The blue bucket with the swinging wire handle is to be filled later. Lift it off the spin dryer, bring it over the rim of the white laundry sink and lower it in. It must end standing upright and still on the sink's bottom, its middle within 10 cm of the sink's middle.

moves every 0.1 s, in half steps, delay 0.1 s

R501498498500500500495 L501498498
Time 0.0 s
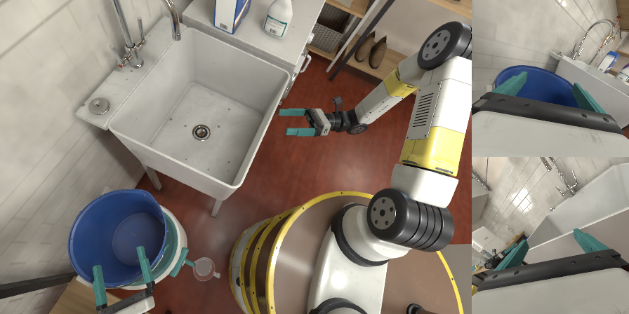C567 R568671359400507496499542591110e638579356 L446682248461509592590484540110e496594165

R501492496 L502498497
R497484490501500498491 L504496495
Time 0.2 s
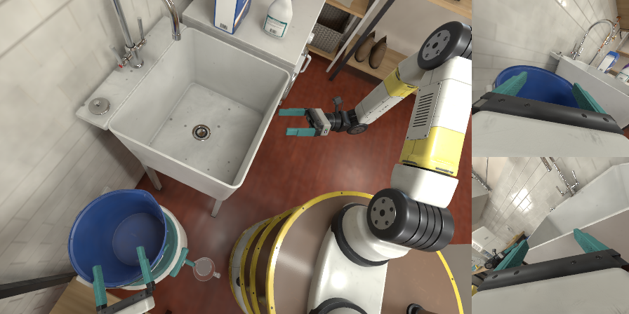C567 R568671359400507496499542591110e638579356 L446682248461509592590484540110e496594165

R492470481502498497500 L506494492
R485454473502498497489 L509492489497500500500
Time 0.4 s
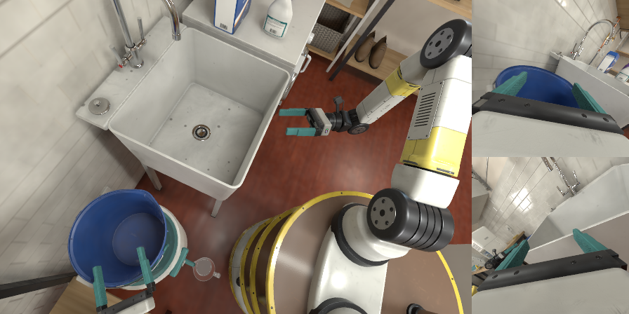C567 R567669358400508496500542591101e638577355 L446682247461509592590484540110e497594164

R474442462504496495500 L511490486496500499500
R462434452506494492495 L512490484496500499500
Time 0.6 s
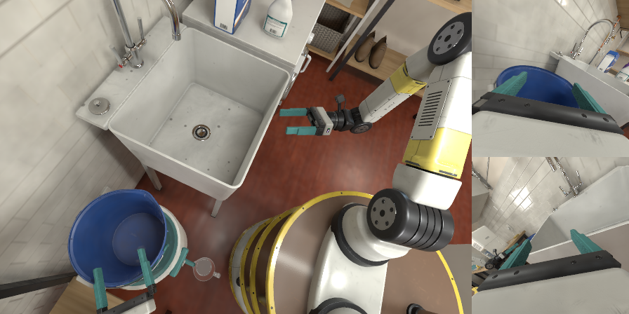C567 R565664355401509495500541591096e636572352 L447681246461510591590484540110e497592164

R447438448507494491500 L515488481494502501500
R434446445509492489496 L516486477493502499500
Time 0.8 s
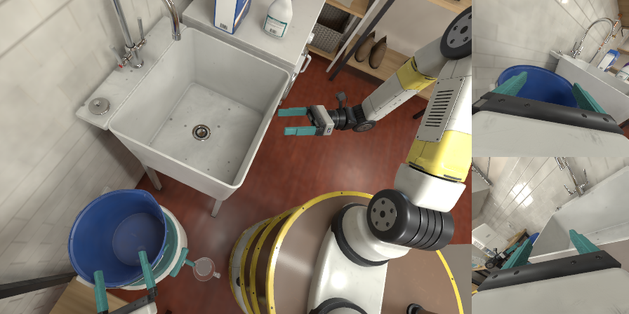C567 R560657350401513493499538592091e633563347 L449680244461512591590484540110e498590163

R427458445509492489500 L518484474490502500500
R418470446510492487495 L522484472488502499500
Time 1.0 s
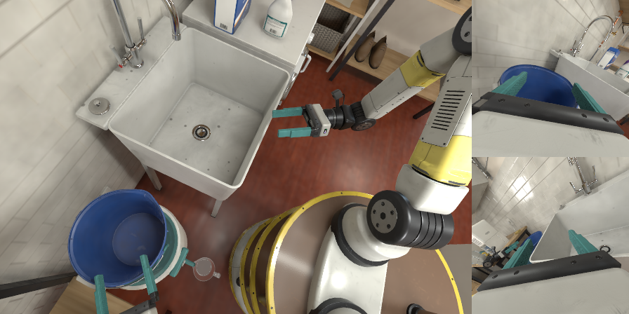C567 R552651344402518491498535593087e628554341 L450678242462515591590485540110e500586163

R412484451511492486500 L524482470487502500500
R409494454511490486495 L523480467486502499500
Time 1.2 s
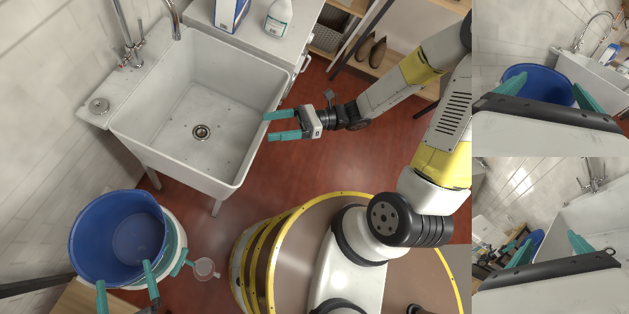C567 R543649338403523489497532595082e622548336 L453677239462519591591487540110e502582162

R408504455511490486500 L525480469484502498500
R408510458511492486496 L526480470483502499500
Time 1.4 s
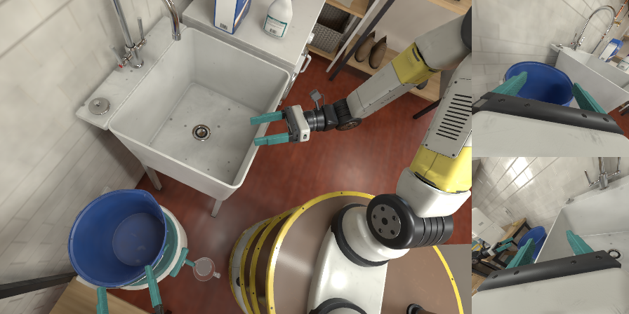C567 R532649333405529486495528596077e616544332 L455675235463525589591489541110e505576162

R407512460511492486500 L526480467484502500500
R407514463512492484495 L524480466484502500500
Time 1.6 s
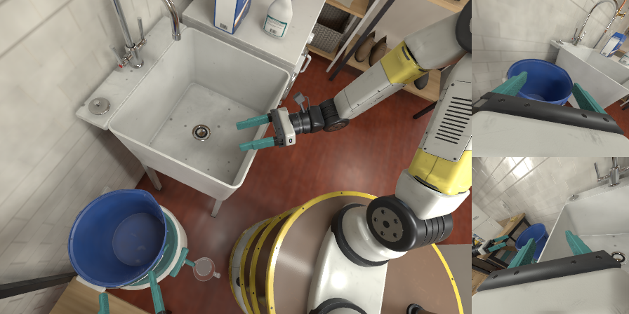C567 R522650329407534484493525597073e610543330 L458673232463530588591492541110e508570162

R407514460512492484500 L524482466483502499500
R407512460512492484495 L525480469484502498500
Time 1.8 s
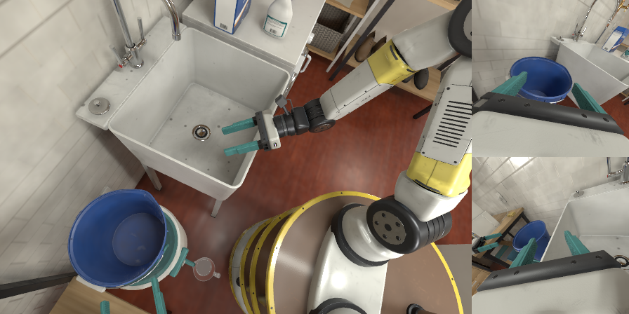C567 R511652325410540483491521597068e604542328 L460671228464536586591494541110e512565163

R409512461512490484500 L525480469486502499500
R407512463512490484496 L525482469486502499500
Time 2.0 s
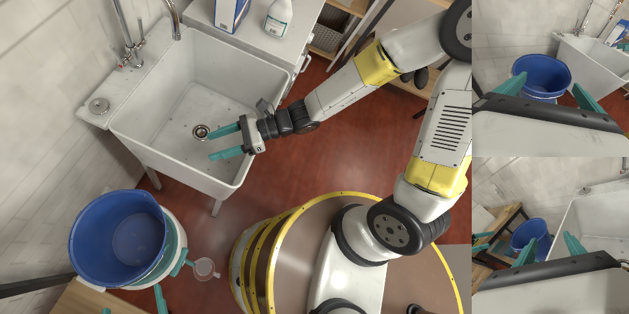C567 R501653320413546482488517598063e598542326 L463669225464541584591496541110e516559164

R407514463511492486500 L522484472488502499500
R409516461510494485500e441518491 L521484476491502498500
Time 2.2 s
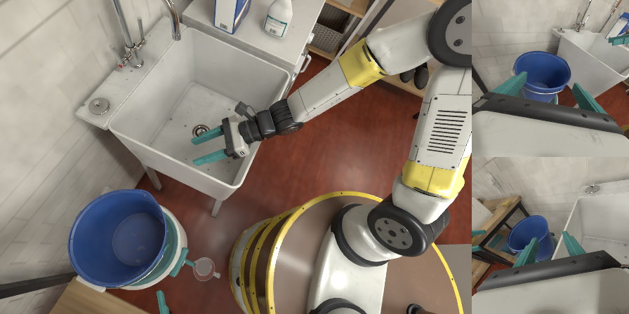C567 R490655316417552480485514598059e592542324 L465667221465545582591498540110e519555164

R409520464511494486500 L517486478493502499500
R410526465510494487500 L515486481493502499500
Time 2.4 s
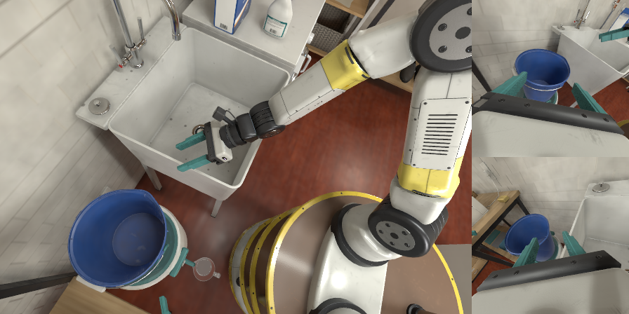C567 R480657312420557480483511598059e585544323 L467665219465548581592499540110e522551165

R412534463509494489500 L512490484
R415542466509494489503 L513490487497502500500
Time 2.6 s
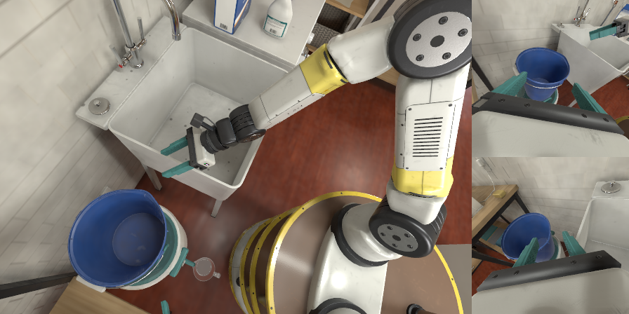C567 R470660308424562480481509598059e578547322 L468664217466550580592499540110e525549165

R421554471507494491500 L510492490497502500500
R427564476506496492500 L508494493497500500500
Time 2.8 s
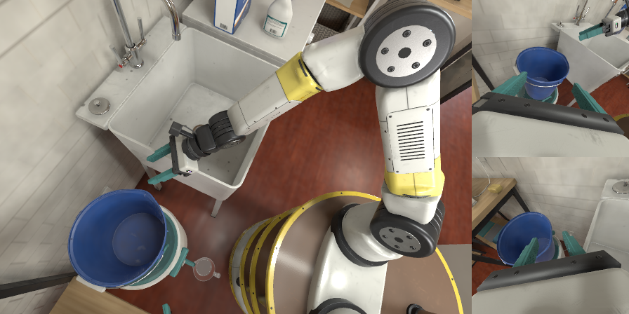C567 R460666304427565480479506598059e569552321 L469663215466551579592500539110e526548165

R439570480507498495500 L505496497
R453568486504500498496
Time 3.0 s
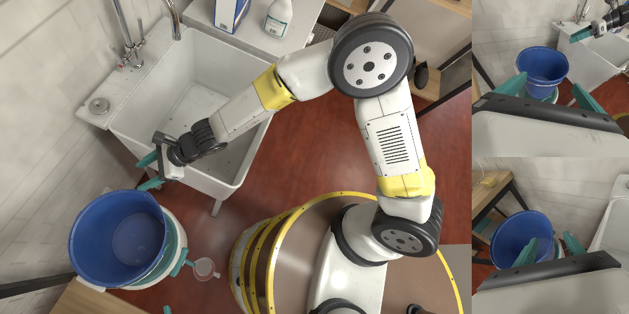C567 R453673301429568480478505597062e560558320 L470663215466551579592500539110e527547165

R465556493
R478544498
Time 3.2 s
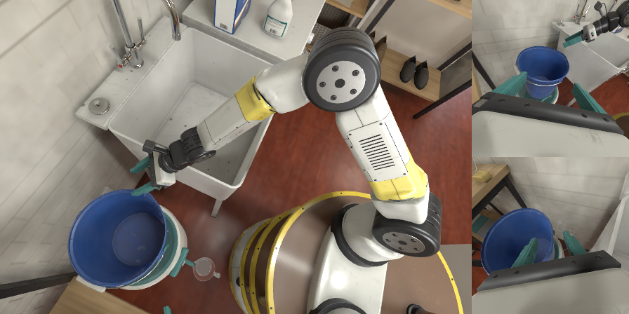C567 R447682299430568481477504597062e550566317 L470663214466551579592500540110e527547165

R490528500499500502506
hold
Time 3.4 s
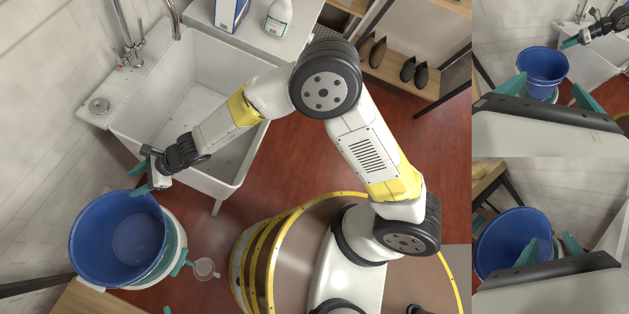C567 R445685299430568481477504597058e548568316 L470663214466551579592500539110e527547165

hold
R503498500
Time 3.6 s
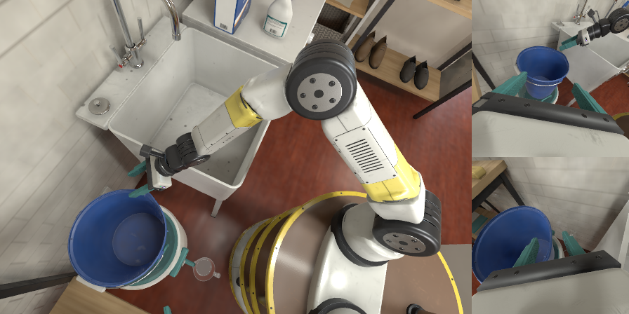C567 R445685299429568480477505597058e548569317 L470663214466551579592500539110e527547165

hold
hold
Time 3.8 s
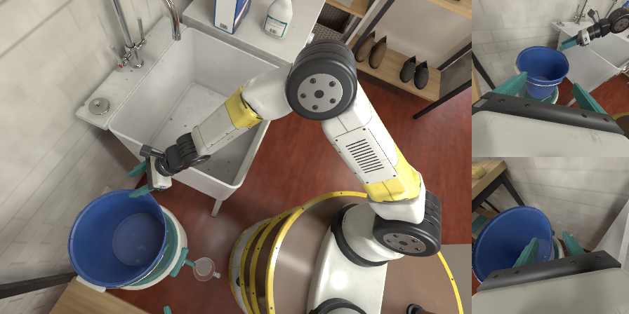C567 R445685299429568480477505597058e548569317 L470663214466551579592500539110e527547165

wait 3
R504498501 L504496501
hold
hold
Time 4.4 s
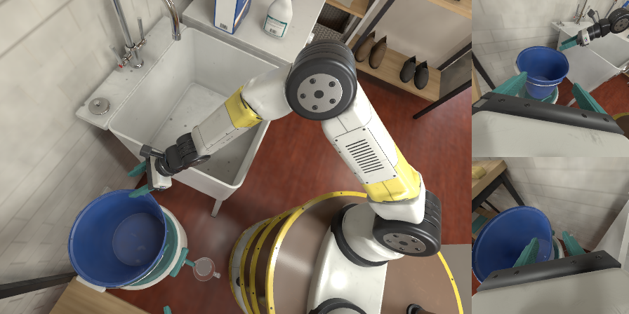C567 R445685299429568480477505597058e548569317 L470663214466551579592500539110e528547165

hold
R497504498
R490514497
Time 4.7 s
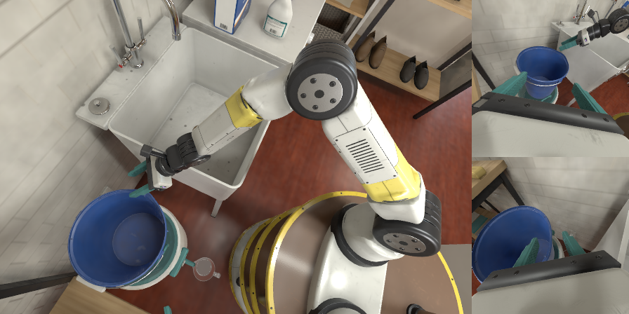C567 R445685299429568480477505597058e548569317 L470663214466551579592500539110e528547165

R479526494
R472536491
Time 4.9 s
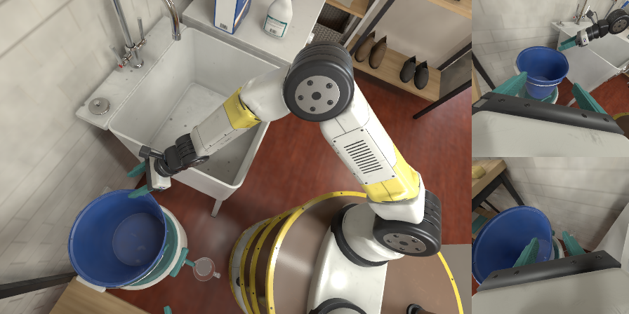C567 R444687299429568480477505597058e546571316 L470663214466551579592500539110e528547165

R464544487502500501500
R461548487
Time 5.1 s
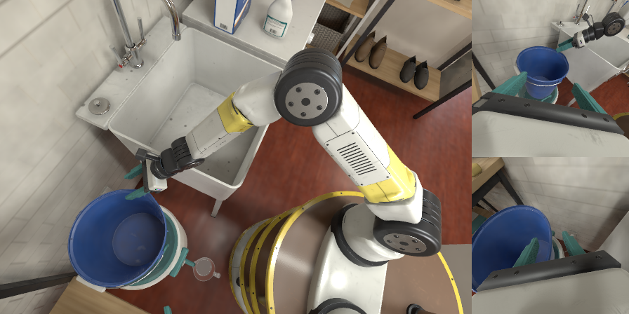C567 R441691298430568480477505597058e543575316 L470663214466551579592500539110e528547165

R462546490
R465540490e474556497
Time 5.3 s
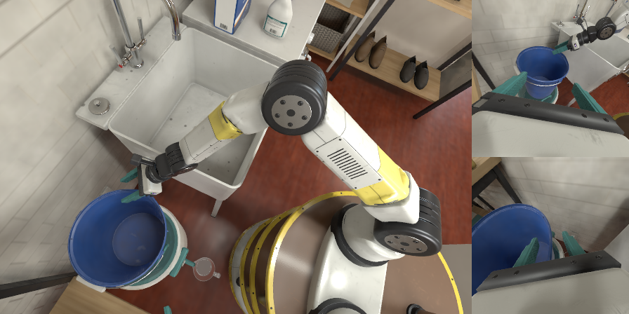C567 R436696296429568480477504597058e539581314 L470663214466551579592500539110e528547165

R470534489e478550498
R477528494500502500460e482544496
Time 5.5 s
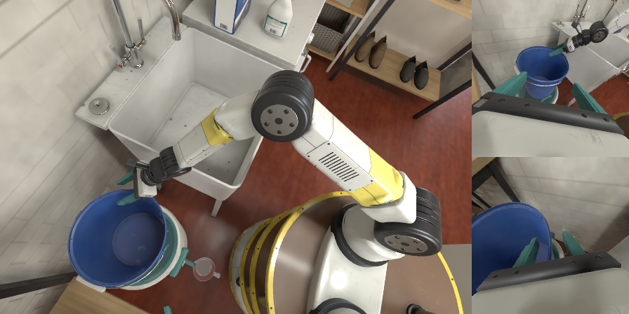C567 R432701295429568480477504597058e536587314 L470663214466551579592500539110e528546165

R482520494500500500460e487534497
R488514496502500501460e491526498
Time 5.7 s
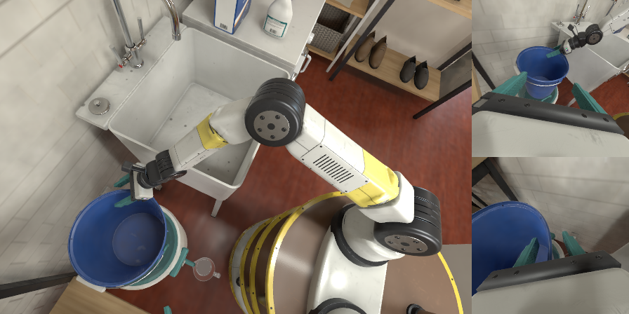C567 R429705294430568481477504597058e534591313 L470663214466551579592500539110e528546165

R496508499500500500460e493518499
R500502500500500500465e497510500
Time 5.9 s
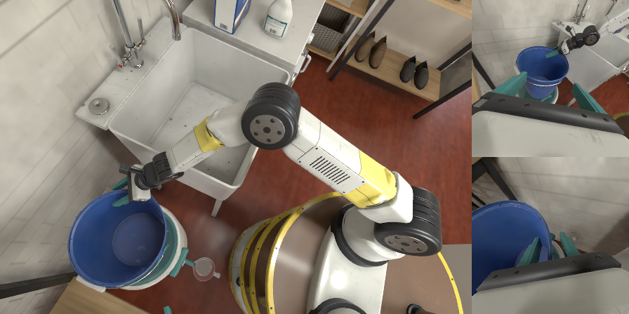C567 R427707294429568481477504597035e533593313 L470663214466551579592500539110e528546165

Re500506503
hold
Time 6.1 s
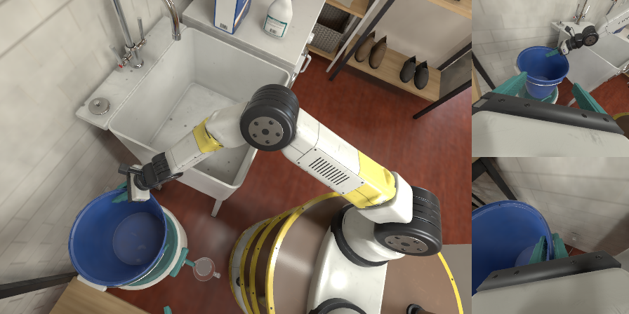C567 R427707294430568481477504597018e533594312 L470663214466551579592500539110e528546165

hold
hold
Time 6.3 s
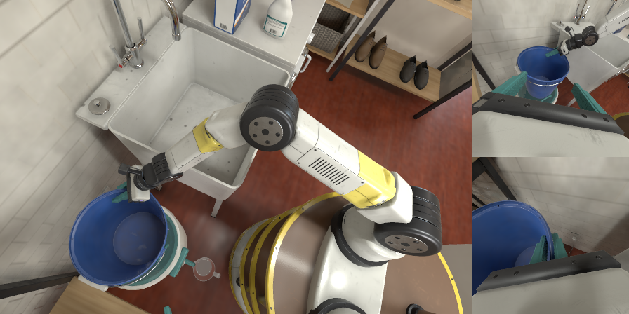C567 R427707294430568481478504597016e533594312 L470663214466551579592500539110e528547165

hold
R503490500
R503480500
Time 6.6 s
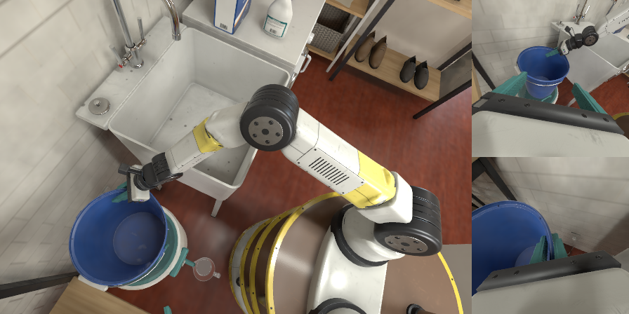C567 R427707294430568481478504597016e533594312 L470663214466551579592500539110e528547165

R503466500
R504456495
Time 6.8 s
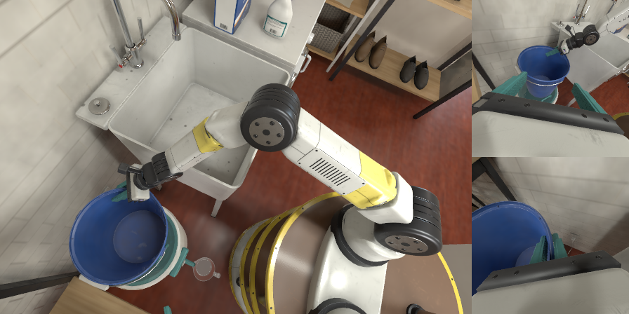C567 R427705294429568482477502597016e533592312 L470663214466551579592500539110e528547165

R505446497
R504438498
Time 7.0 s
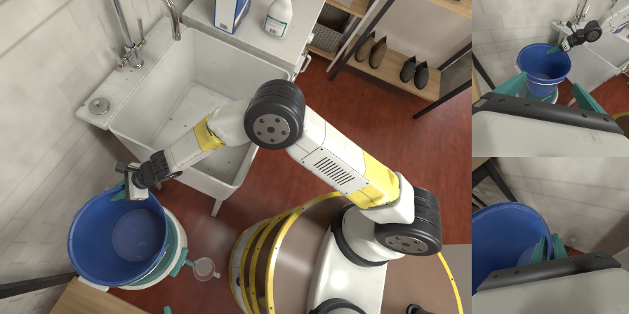C567 R427700294430569482477502597016e534589311 L470663214466551579592500539110e528546165

R505440497
R504448498
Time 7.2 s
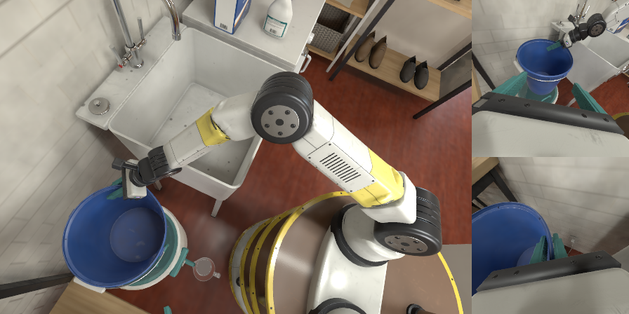C567 R427694294430569482477502597016e536585312 L470663214466551579592500539110e528546165

R503458500
R504468498
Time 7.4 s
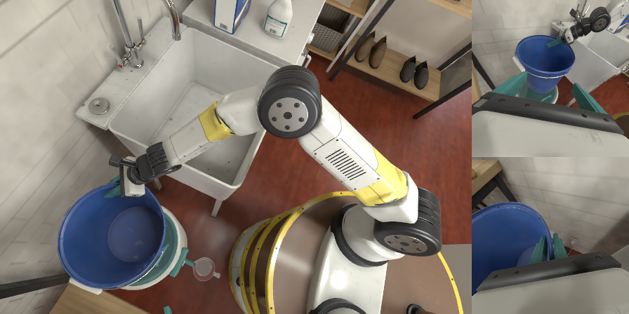C567 R427688294430569482477502597016e538581313 L470663214466551579592500539110e528547165

R505482497
R505494497494500501500
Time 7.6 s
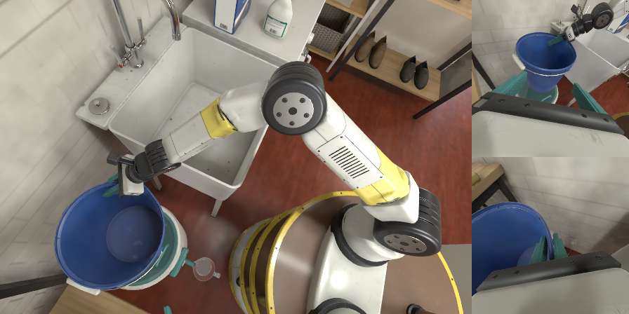C567 R427686294429568482477502597016e540579314 L470663214466551579592500539110e528547165

R505498497493500499500
R504498498
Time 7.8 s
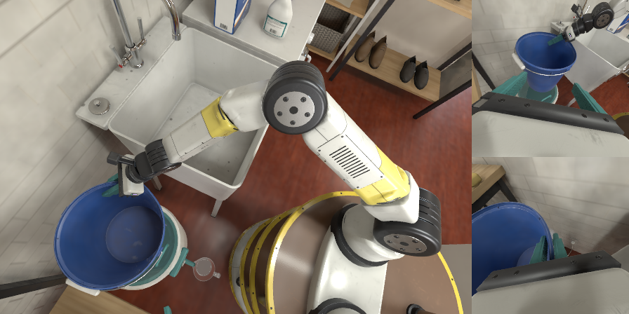C567 R427686294429568481477503597016e540579315 L470663214466551579592500539110e528547165

hold
hold
